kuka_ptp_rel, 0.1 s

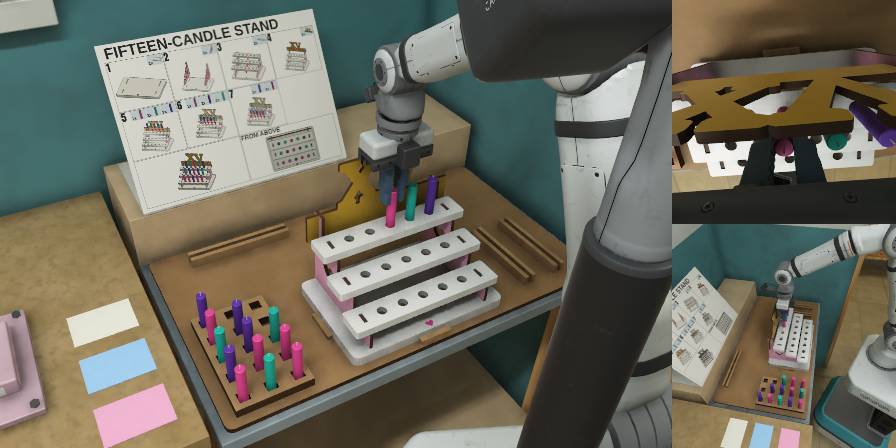R joints -20 18 105 0 57 -4, 521 168 1003, 1 0 -100, 40 -91 0, 14. Torso joints 455. Base. Camera -337 339 1609, 79 -7 -61, -8 -100 1

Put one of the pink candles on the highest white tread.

PTP_REL {A1 0.00, A2 0.06, A3 -0.05, A4 0.00, A5 0.01, A6 0.00}
GRIP(0.4)
